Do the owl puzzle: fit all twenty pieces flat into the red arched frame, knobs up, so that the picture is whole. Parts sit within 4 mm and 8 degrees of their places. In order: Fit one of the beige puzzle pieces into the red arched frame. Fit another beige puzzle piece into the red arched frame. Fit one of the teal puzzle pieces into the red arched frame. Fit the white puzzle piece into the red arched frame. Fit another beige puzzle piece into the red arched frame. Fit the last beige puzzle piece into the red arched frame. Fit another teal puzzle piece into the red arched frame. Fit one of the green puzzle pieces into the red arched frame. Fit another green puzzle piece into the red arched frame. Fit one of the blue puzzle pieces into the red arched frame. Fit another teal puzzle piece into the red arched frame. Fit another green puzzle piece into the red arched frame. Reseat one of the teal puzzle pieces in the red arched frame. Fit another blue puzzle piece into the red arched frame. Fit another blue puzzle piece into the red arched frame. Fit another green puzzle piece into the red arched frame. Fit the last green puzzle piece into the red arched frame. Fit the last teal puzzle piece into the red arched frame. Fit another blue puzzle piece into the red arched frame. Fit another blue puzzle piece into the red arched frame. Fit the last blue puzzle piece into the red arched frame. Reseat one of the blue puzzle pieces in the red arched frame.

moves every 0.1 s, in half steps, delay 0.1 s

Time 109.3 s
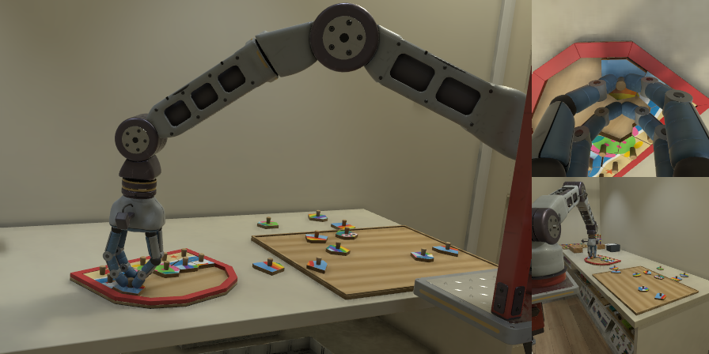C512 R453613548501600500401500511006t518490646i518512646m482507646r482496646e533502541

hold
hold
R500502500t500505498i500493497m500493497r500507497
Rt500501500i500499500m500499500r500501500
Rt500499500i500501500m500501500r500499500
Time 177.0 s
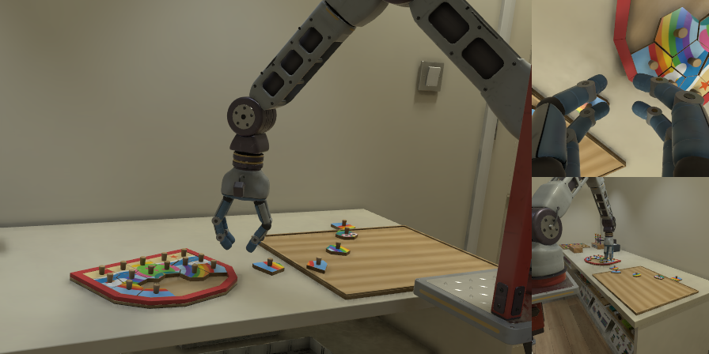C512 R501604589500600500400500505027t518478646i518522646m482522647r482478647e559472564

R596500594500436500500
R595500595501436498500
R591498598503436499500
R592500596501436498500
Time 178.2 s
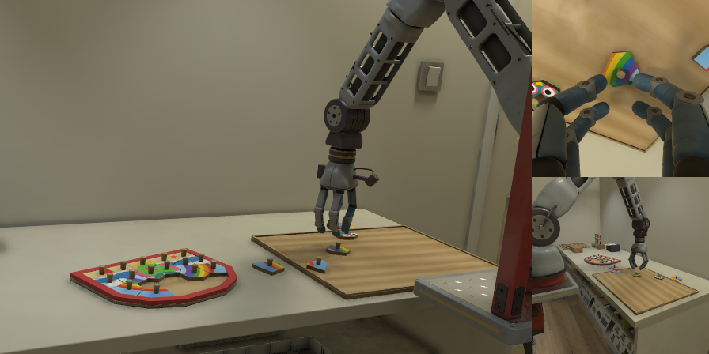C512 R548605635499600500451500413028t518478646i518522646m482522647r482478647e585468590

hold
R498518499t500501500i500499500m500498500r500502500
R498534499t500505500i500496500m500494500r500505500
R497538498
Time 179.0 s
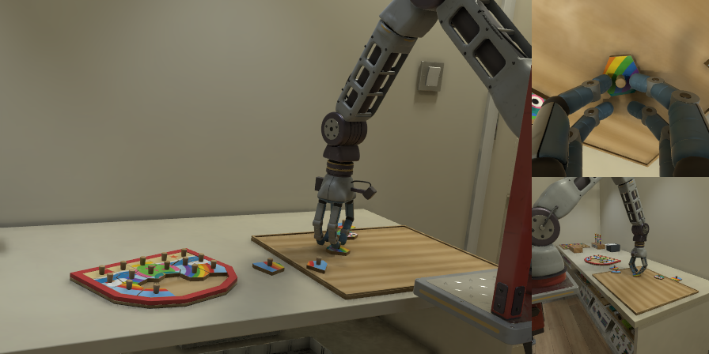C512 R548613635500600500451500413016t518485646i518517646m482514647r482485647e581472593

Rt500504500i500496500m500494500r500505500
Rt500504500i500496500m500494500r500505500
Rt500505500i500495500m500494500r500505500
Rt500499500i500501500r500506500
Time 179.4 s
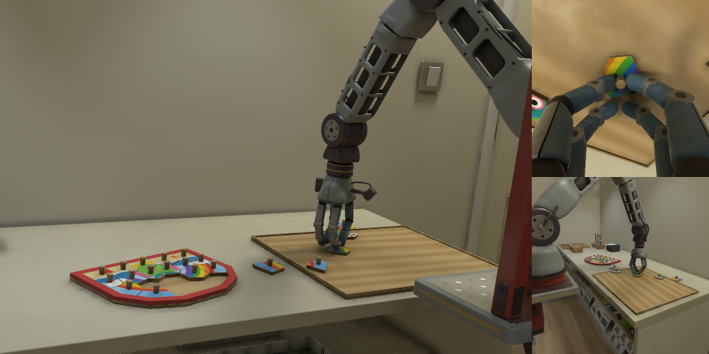C512 R548613635500600500451500413009t518489647i518514647m482507647r482491647e581472593

Rt500502499i500496498m500496498r500503498
Rt500506497i500490496m500491495r500508496
R500498500t500511495i500485494m500486492r500513493
R498484499t500511495i500485494m500486492r500514493
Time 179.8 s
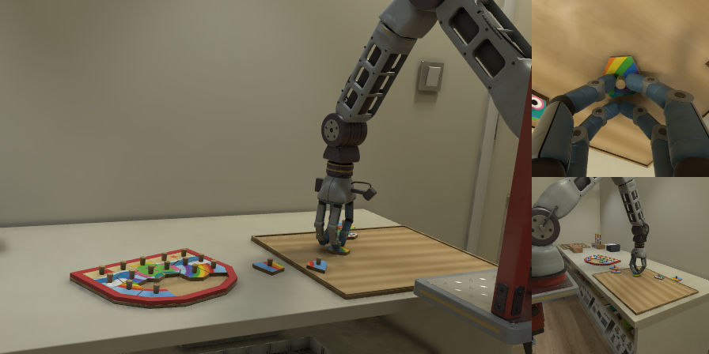C512 R548613635500600500451500413007t518489647i518512646m482505646r482493646e581472593

R495466497500502500500
R483458485500510500500
R467462469500522500500
R445478447500536500500
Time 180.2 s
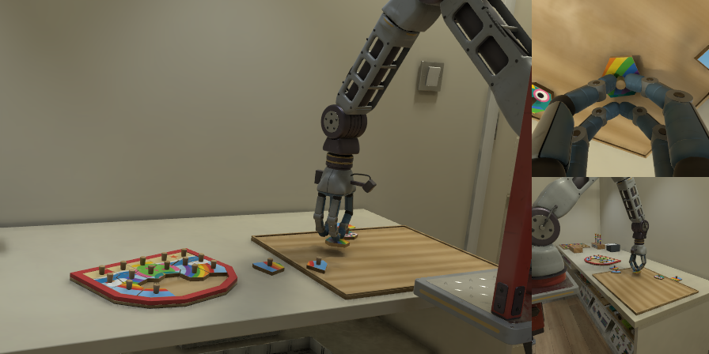C512 R545606633500600501446500416006t518490646i518512646m482504646r482493646e582468588

R428490432500546500500t500509497i500488495m500489495r500511495
R417502421500554500500t500508497i500489496m500490496r500510496
R413504416499560502500i500488495m500489495r500511495
R407504410499564502500t500510496i500486495m500487494r500513494
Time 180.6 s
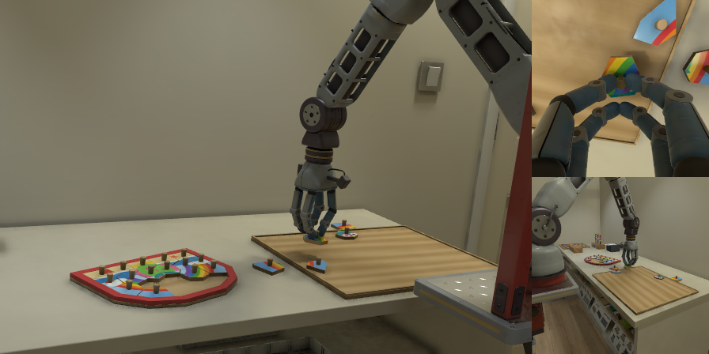C512 R530605618500600501421501439006t518490646i518512646m482504646r482493646e573468579

R404500406499564502500t500510495i500485494m500486493
R405500405500564500500
R406500407499564502500
R404502406499564502500
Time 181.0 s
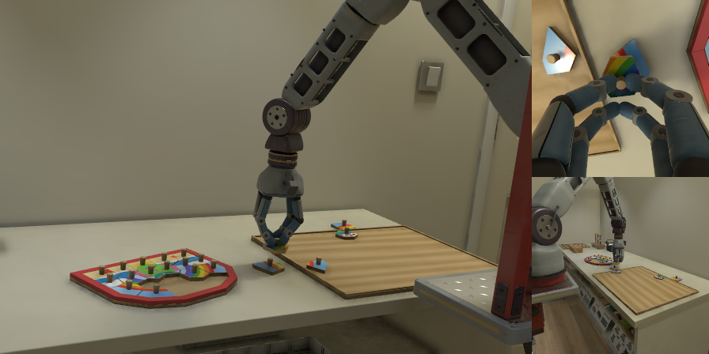C512 R510605599501600501402501481006t518490646i518512646m482504646r482493646e562471568

R403502408499566502500
R404502411499566502500
R406504412499564502500
R404504411499564502500
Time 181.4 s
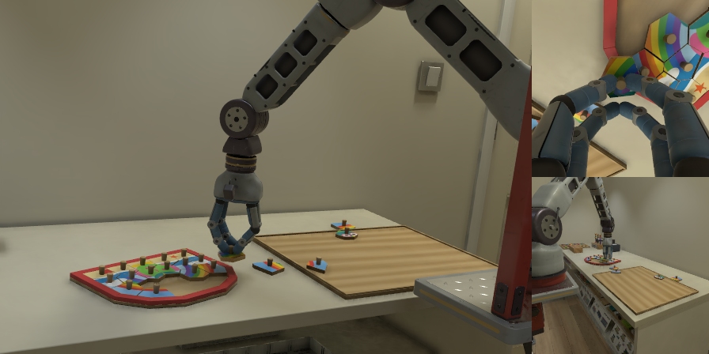C512 R490605580500600501404500527006t518490646i518512646m482504646r482493646e552477557

R406506412499562502500
R416506422499556502500
R430508433498548499500
R448506451500536500500
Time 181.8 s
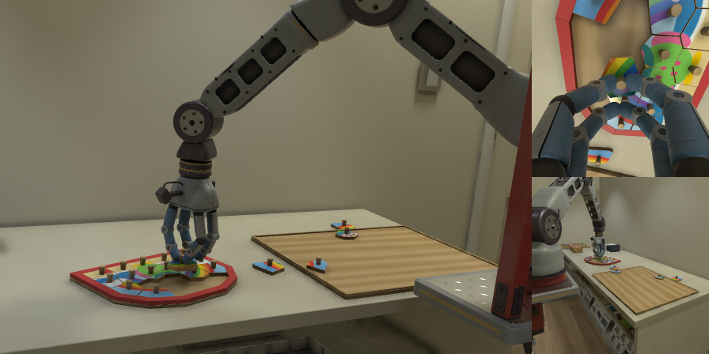C512 R472606563500600501423500564006t518490646i518512646m482504646r482493646e543486548

R465504465499524502500
R482500483499512502500t500508497i500487495m500489495r500511495
Rt500505498i500492497m500493497r500507497
Rt500504499i500493498m500495498r500505498
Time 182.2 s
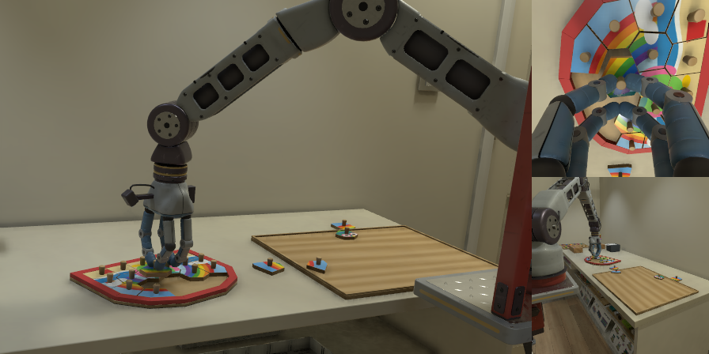C512 R465607557501600500434500575006t518490646i518512646m482504646r482493646e541489545

hold
R500500500m500494497
R501510498500494500500i500493497
R501522498500490500500
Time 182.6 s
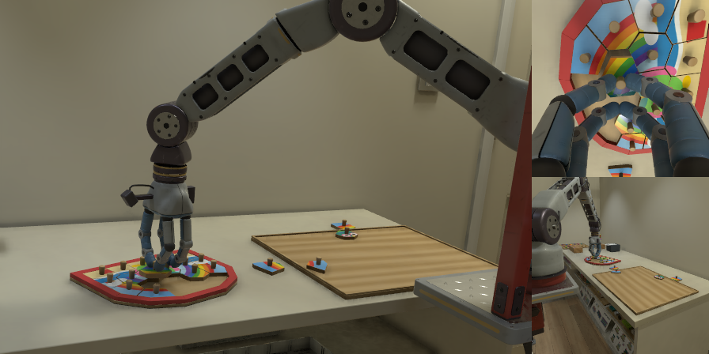C512 R465608557501600500433500574007t518489647i518513647m482505646r482492646e540490545

R501526498500492500500
R501520498
R501514498
R499512497
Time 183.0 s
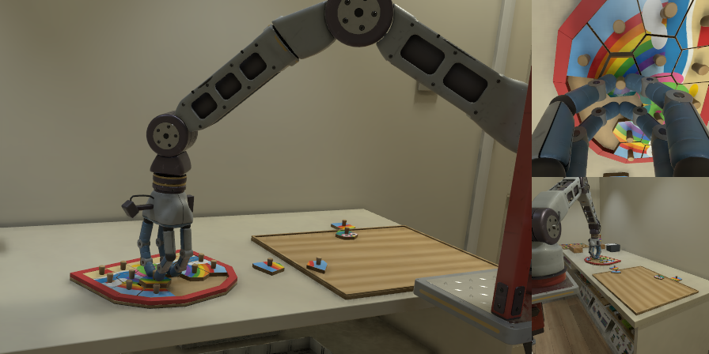C512 R466612556501600500430500572007t518489647i518512647m482505646r482492646e539492545

R498510496
R496508495
hold
hold
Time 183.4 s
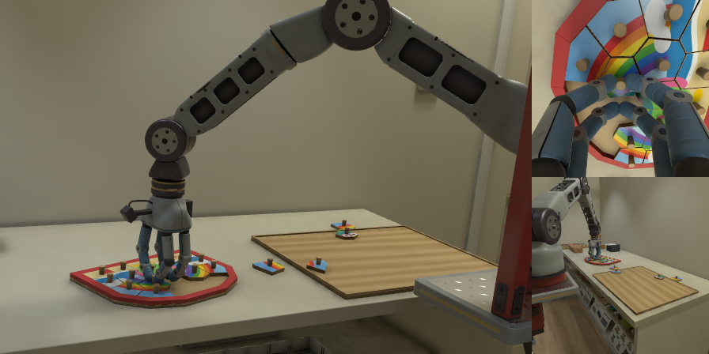C512 R465614556501600500430500572007t518489647i518512646m482505646r482492646e538493545

hold
R498500499t500503499i500497499m500497499r500503499
Rt500499500i500499500m500499500r500501500
Ri500501500m500501500r500499500
Rt500499500
Rt500499500i500501500m500501500r500499500
R500498500t500499500i500501500m500501500r500499500
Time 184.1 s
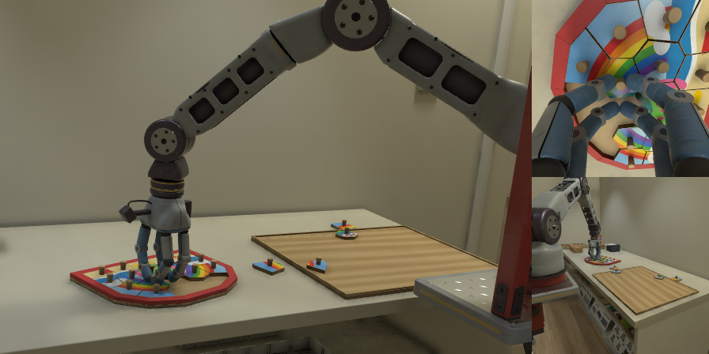C512 R465614555501600500430500572010t518488647i518514647m482506647r482491647e538493545

R500482500t500495500i500505500m500505500r500495500
R502466504t500493500i500508500m500512500r500490500
R515454518500492500500t500491500i500510500m500515500r500488500
R530458536500484500500t500495500i500507500
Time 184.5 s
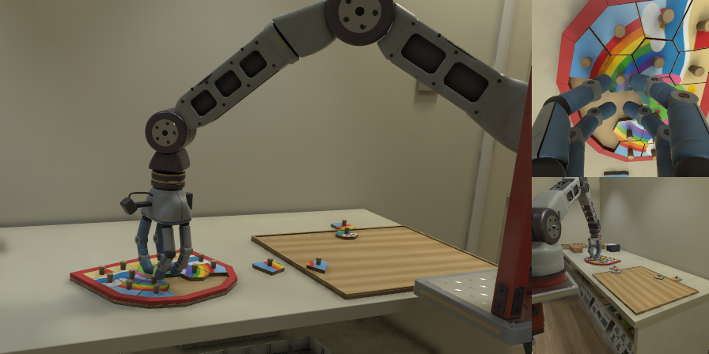C512 R465609556500600500430500571021t518482647i518519647m482513647r482485647e540491545

R547474558500474500500i500503500
R559496577500466500500i500499500
R575504593500458500500
R584498601500454500500
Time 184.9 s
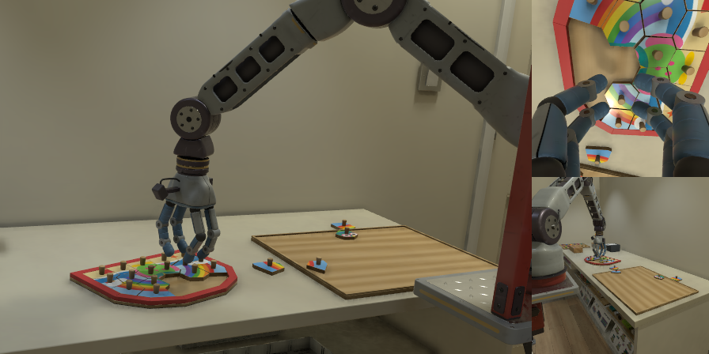C512 R478605572500600500414500552028t518478647i518523647m482522647r482478647e548481554

R585494604500454500500
R582494602501454498500
R582494602501454498500
R583496603501452498500
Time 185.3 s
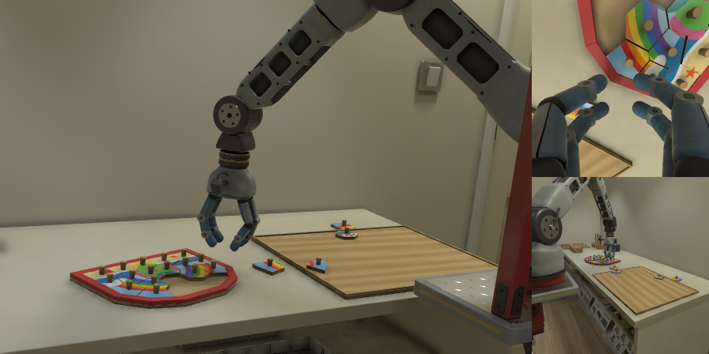C512 R493604590500600500403500525027t518478647i518522647m482522647r482478647e555476563

R586496606500452500500
R587498609500452500500
R586498614501454498500
R585500613501454498500
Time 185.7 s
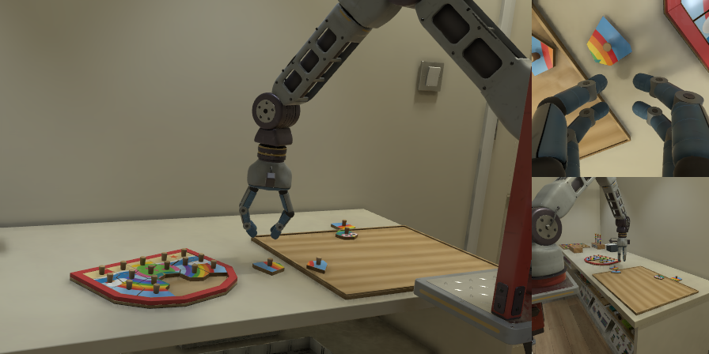C512 R514603616500600500401500487027t518478647i518522647m482522647r482478647e567472578

R583500607501452498500
R583502603503452499500
R581504606503452499500
R582504609500454500500
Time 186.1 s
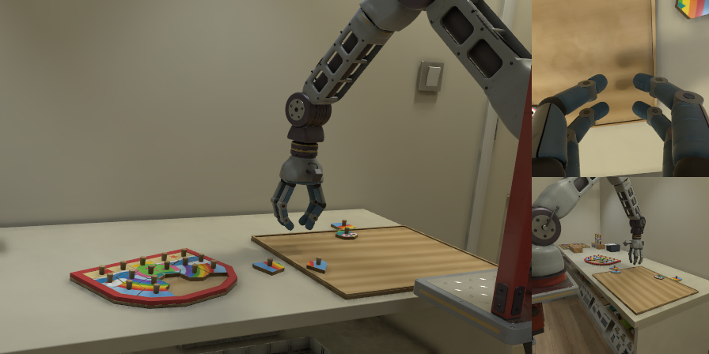C512 R529603635500600500409500458027t518478647i518522647m482522647r482478647e574473587

R585504608500454500500
R584502605500454500500
R576504591501458498500
R564506577503464499500
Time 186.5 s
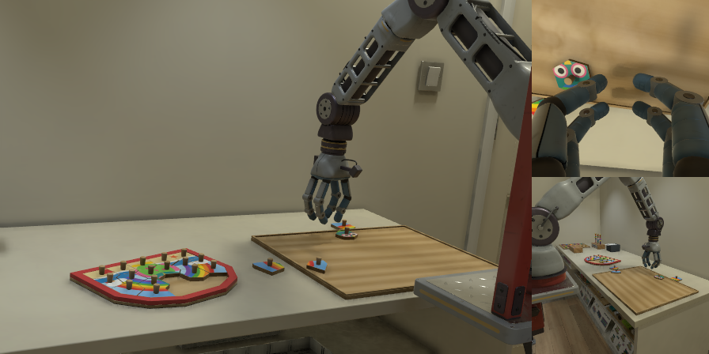C512 R548604660499600499430499428027t518478647i518522647m482522647r482478647e586477602

R546506555503474499500
R531506537501482498500
R515502518
hold
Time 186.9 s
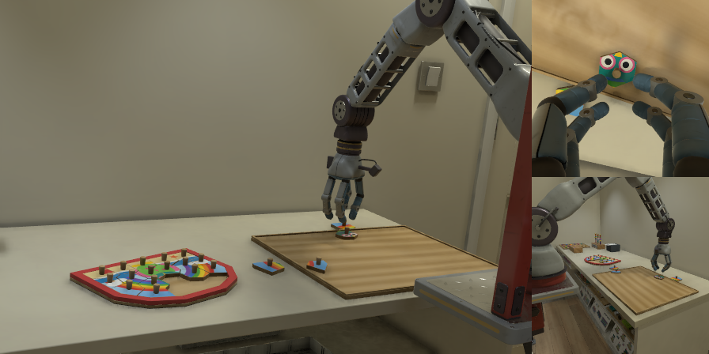C512 R556605668500600500441500419027t518478647i518522647m482522647r482478647e590480607

hold
hold
hold
R500518500t500503499i500498500m500498500r500502500
R499534502t500506499i500495500m500495500r500505500
